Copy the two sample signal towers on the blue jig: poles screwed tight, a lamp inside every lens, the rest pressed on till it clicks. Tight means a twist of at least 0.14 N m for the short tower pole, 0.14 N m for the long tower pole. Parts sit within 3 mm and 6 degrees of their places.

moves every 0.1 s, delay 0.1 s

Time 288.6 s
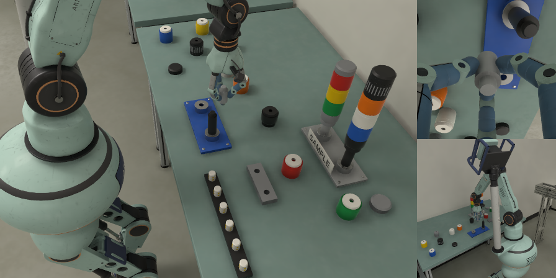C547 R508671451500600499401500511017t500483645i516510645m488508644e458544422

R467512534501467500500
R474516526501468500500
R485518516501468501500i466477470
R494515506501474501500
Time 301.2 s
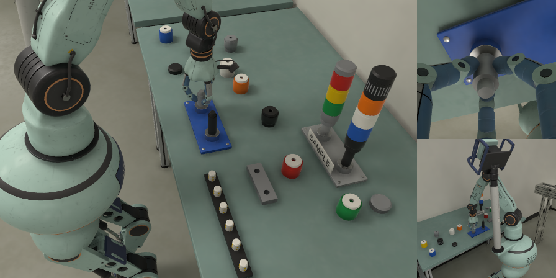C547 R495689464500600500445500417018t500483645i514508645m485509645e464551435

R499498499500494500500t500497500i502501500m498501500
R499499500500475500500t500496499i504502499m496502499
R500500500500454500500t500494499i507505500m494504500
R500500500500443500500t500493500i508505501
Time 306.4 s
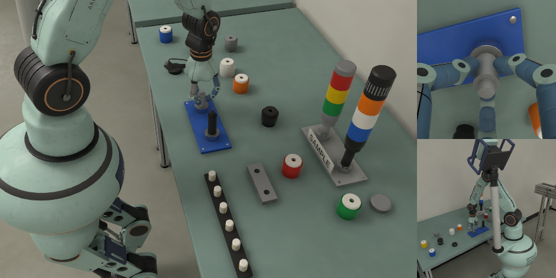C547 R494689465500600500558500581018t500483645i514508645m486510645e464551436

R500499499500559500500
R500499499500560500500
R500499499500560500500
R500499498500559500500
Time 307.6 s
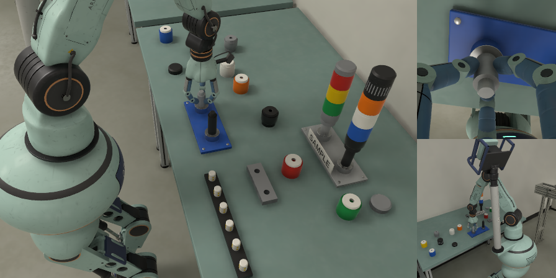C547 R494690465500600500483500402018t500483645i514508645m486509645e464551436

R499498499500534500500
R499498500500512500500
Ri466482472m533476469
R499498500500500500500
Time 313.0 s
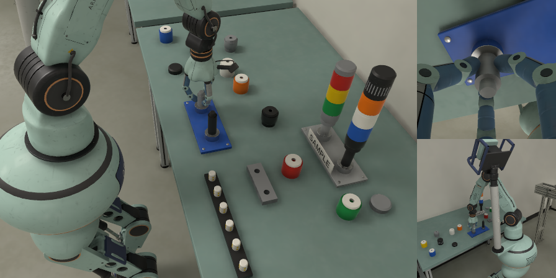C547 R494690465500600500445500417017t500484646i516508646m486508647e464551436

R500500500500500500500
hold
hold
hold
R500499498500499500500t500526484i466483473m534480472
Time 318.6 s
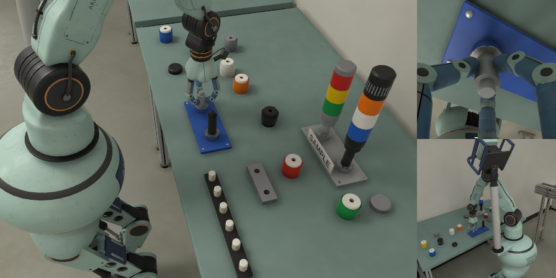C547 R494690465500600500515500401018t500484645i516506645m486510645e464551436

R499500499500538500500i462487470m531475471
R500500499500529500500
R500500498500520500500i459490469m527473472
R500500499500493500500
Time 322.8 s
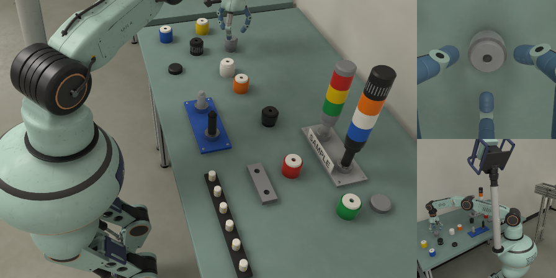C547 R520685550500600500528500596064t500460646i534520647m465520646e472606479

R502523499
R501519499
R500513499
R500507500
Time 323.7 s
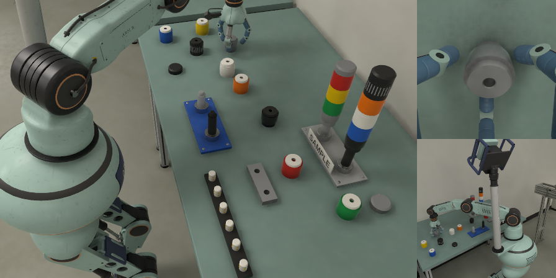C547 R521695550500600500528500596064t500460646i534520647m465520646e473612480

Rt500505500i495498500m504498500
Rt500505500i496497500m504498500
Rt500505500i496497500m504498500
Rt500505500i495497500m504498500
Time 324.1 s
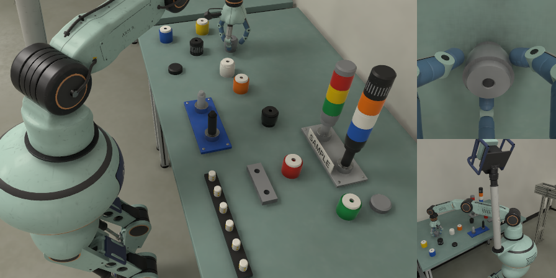C547 R521695550500600500528500596053t500467646i529517647m470518646e473612480

Rt500499500i499500500m504497500
Rt500499500m504497500
R500499500t500507498i492494497m507496498
R499491500t500521492i475485488m522487489
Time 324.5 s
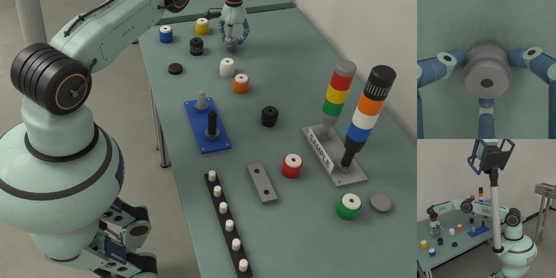C547 R521695550500600500528500596047t500469647i528516647m474515647e473612480

R498481497t500532485i462478476m535480477
R495472486t500534482i459477471m539478472
R491467474m538478473
R489469463t500532483
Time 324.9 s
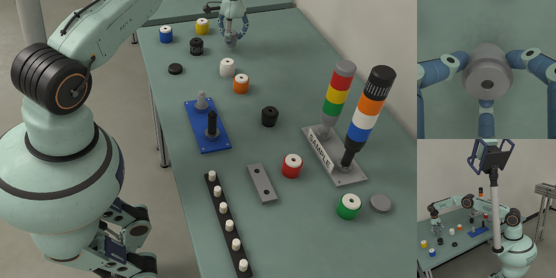C547 R518684544500600500528499596042t500472646i526516646m475515646e472595475

R487475456
R486479451499500501500
R486481448
R484483448
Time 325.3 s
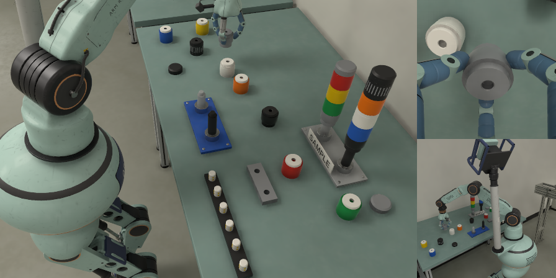C547 R513676526500600501528499596042t500472646i526516646m474514646e469575465

R482484448
R483486450
R485489450
R485492448
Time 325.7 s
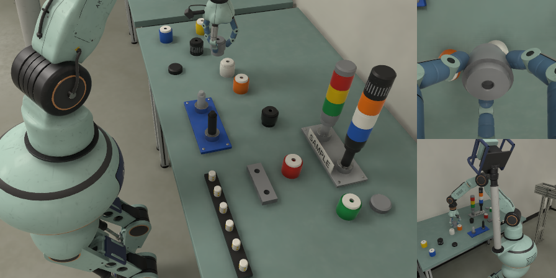C547 R506669504500600501528499596042t500472645i526516646m474514646e463557450

R484494447
R484496449m539479473
R484497451
R486499455
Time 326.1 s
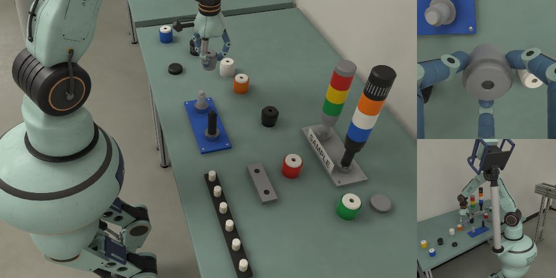C547 R499667481500600501528499596042t500472645i526516646m475515646e456547435

R488502462
R491506473
R494507484
R497505493
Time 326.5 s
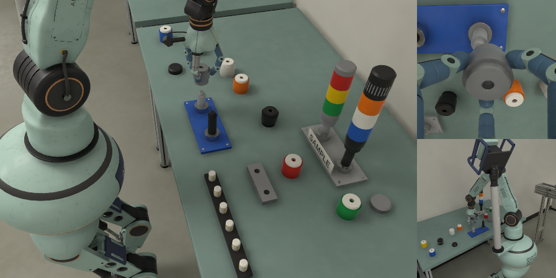C547 R494669467500600500528500596042t500472645i526516646m475515646e451542427

hold
hold
hold
R503505497
R505510495t500531484i459478471m539480473
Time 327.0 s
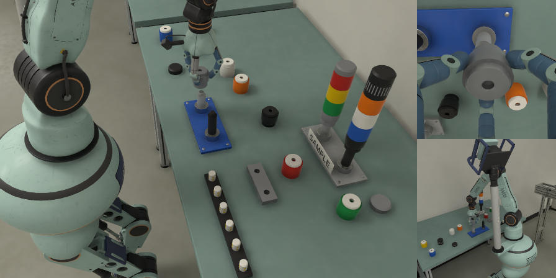C547 R494670465500600500528500596042t500472645i526516646m475515646e452542426

R503511496
R500511498
R499509499
R500506500
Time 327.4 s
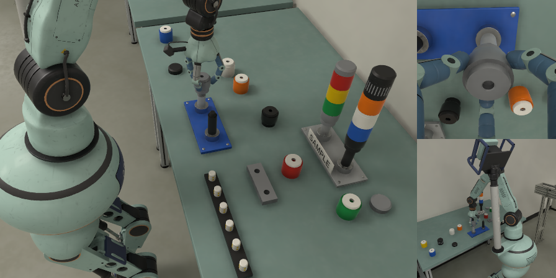C547 R495675464500600500528500596042t500472645i526516646m475515646e455544428

R500505500
R500505500
R501506500
R501506500
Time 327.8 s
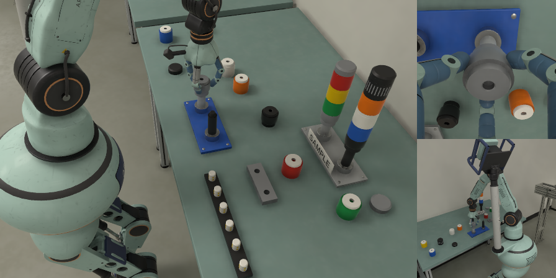C547 R495676464500600500528500596042t500473645i526516646m475515646e456544429

R501505500
R501505500
hold
hold
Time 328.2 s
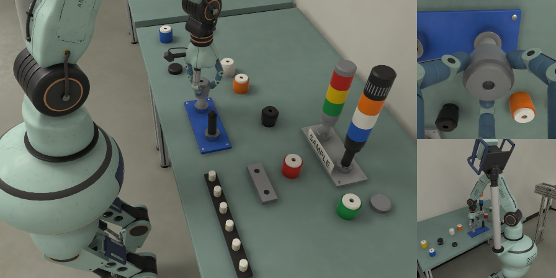C547 R495678464500600500528500596042t500473645i526516646m475515645e457545430

Rt500523489i467483481m531484482
Rt500508497i487494496m512494496
R502503500t500499500i501500500m499500500
R502501500t500497500i502501500m498501500
R502493500t500496500i503502500m496502500
R502482501t500490501i506504500m491505501
R503470502500500499500t500490501i506504500m493504501
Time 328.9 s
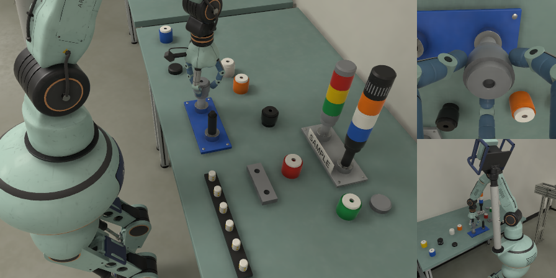C547 R495677464500600500528500596049t500469646i530518647m473516646e457545429

R507466503t500494501i505502500
R524474506i501500500
R542488507m499500500
R553501504
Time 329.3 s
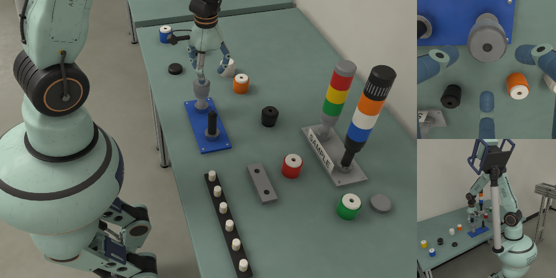C547 R500664466501600500528500596064t500460647i535521647m466520647e452542425

R554509499
R550514492
R548516486
R546519481
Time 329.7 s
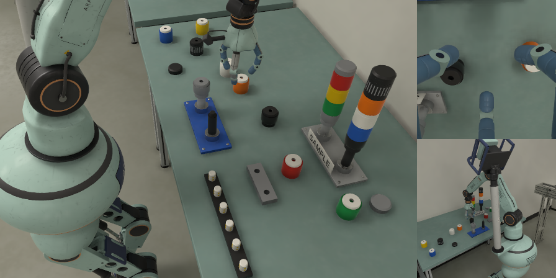C547 R525668465500600500528500596064t500460647i535520647m466520647e469552430

R542521479
R533524479
R525525481
R517521487
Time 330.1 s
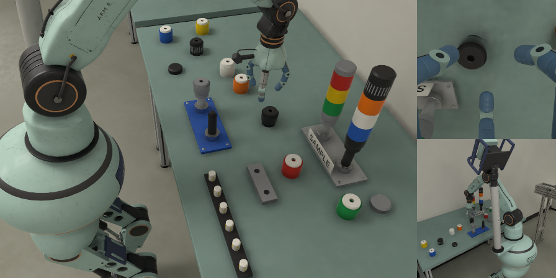C547 R540676457500600500528500596064t500460647i535520647m466520647e478559429

R509514494
R503507498
hold
hold
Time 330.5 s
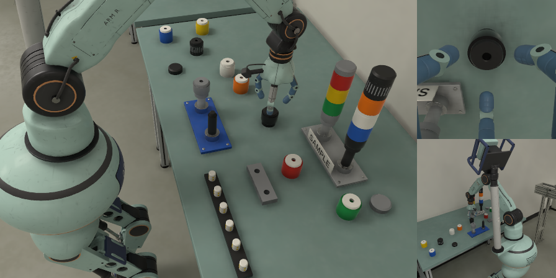C547 R545683453500600500528500596064t500460647i535520647m466520647e483564429

R500500500
R500501500
R500508500
R500516500
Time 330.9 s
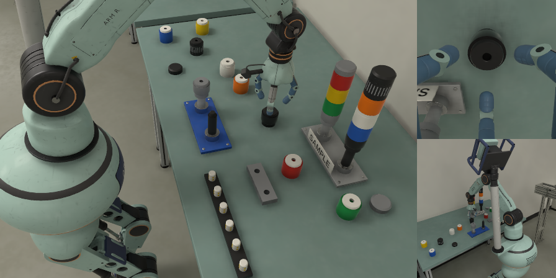C547 R545683453501600500528500596064t500460647i535520647m466520647e483564429

R500522500
R500524501
R499521502
R500515502
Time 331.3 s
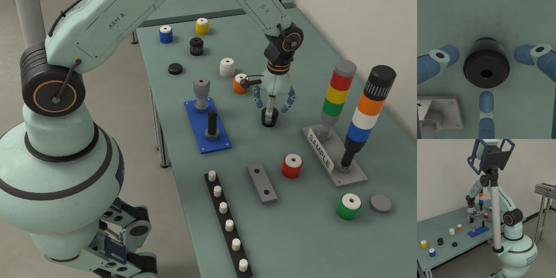C547 R545693453500600500528500596064t500460647i535520647m466520647e487568430

R500508500
hold
hold
hold
Rt500505500i496497500m504497500
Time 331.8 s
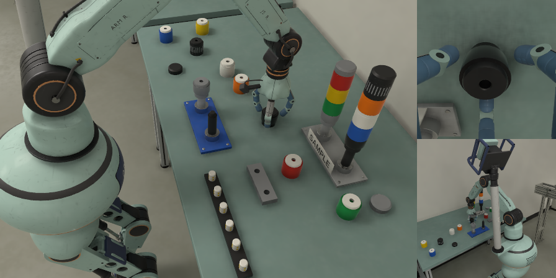C547 R545695454500600500528500596064t500460647i535520647m466520647e489571431

hold
Rt500505500i496497500m504497500
Rt500505500i495498500m505498500
Rt500505500i495498500m505498500
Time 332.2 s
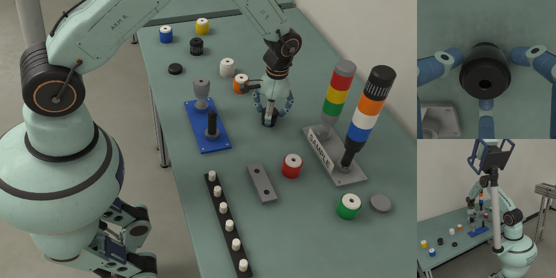C547 R545695454500600500528500596054t500466647i531517647m469517647e489570431

Rt500505500i495498500m505498500
Rt500506500i496497500m504497500
Rt500507498i492495497m508495497
Rt500519492i476486488m524486488
Rt500530484i463478476m536479476
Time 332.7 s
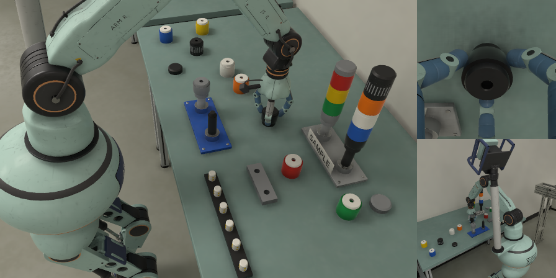C547 R545695454500600500528500596046t500470647i527516647m473516647e489570431

R499495500t500533481i461477472m539477472
R497486499t500532482
R489476495500500501500t500531483m538477473
R477468490i462475472
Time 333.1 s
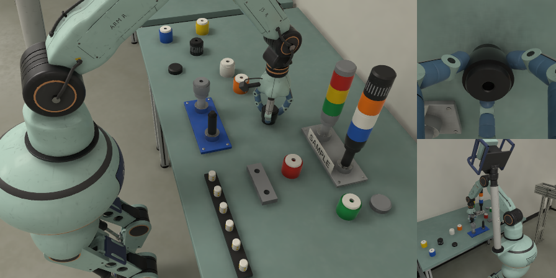C547 R544691453500600500528500596042t500473646i525517646m475516646e485566430

R468463487
R464462486
R462464485
R461466483
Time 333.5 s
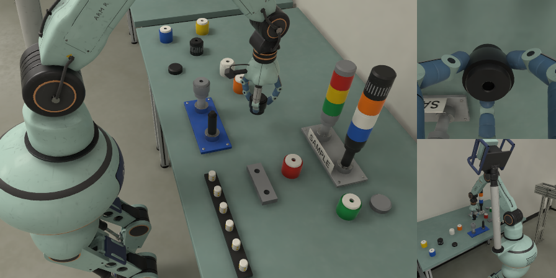C547 R532678448500600500528500596042t500472646i526516646m475515646e474554425

R459468482
R458470483
R458477483
R461487483
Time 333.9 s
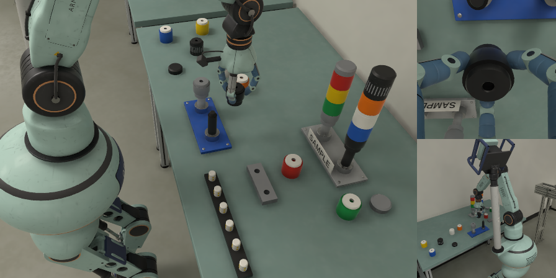C547 R512662440501600500528500596042t500472646i526516646m475515646e451539416

R471498487
R485508493
R495511497
hold
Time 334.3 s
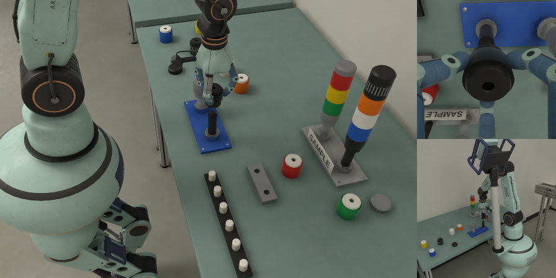C547 R502662436500600500528500596042t500472646i526516646m475515646e445537414

R500501500
hold
hold
R500504500
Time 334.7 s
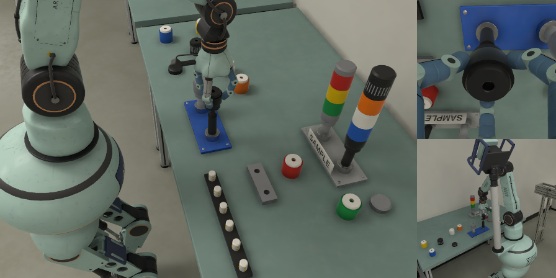C547 R502664435500600500528500596042t500472646i526516646m475515646e447538414

R500509500
R500512500
R501512500
R501509500
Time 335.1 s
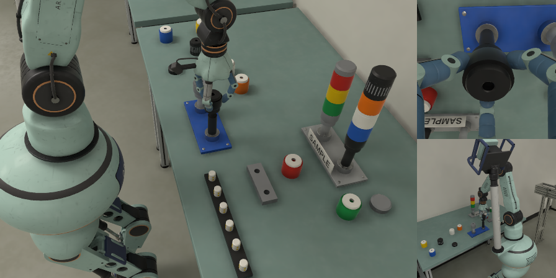C547 R502668435499600500528500596042t500472646i526516646m475515646e450539415

R500506500
R500505499
R500505499t500530484m539478473
R500504500
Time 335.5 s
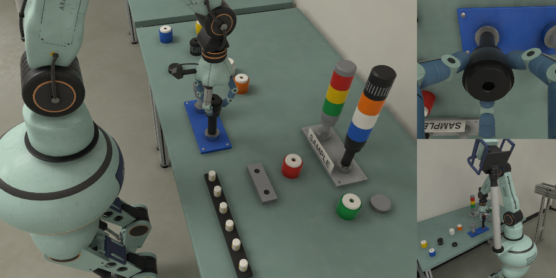C547 R502670435499600500528500596042t500472646i526516646m475515646e452540416

R500504501
R500504500
R500504500
hold
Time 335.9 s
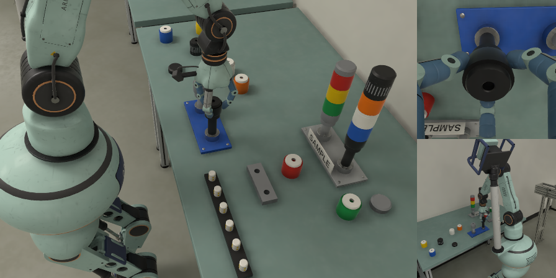C547 R502672435500600500528500596042t500472646i526516646m475516646e453540416

hold
Rt500524489i469480481m530482482
R499502500t500509497i488493496m511493496
Rt500499500i501500500m499500500
R500500499t500497500i502502500m498502500
R500494499500501500500t500496500i504502500m497502500
R500485499500502499500t500490500i508504500m492504500
R499473497500503499500
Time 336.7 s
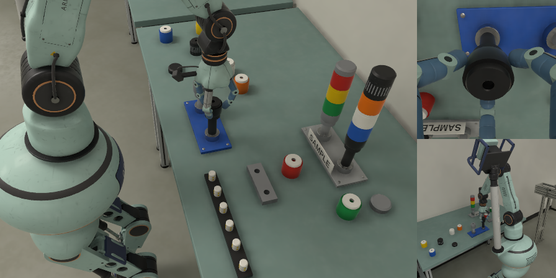C547 R502671435500600500528500596049t500469646i529518646m473517646e452540416

R499466492500503500500i504502500
R500471480i501500500m498500500
R501483467500502501500
R500499458499503501500
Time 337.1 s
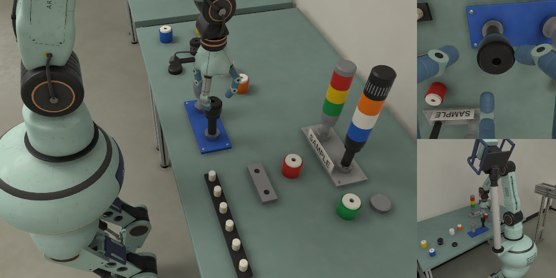C547 R502659431501600500532499595064t500460646i535520646m466520646e442536412

R499511455499503500500
R500521457499503500500
R500528461499503500500
R500536466499503500500
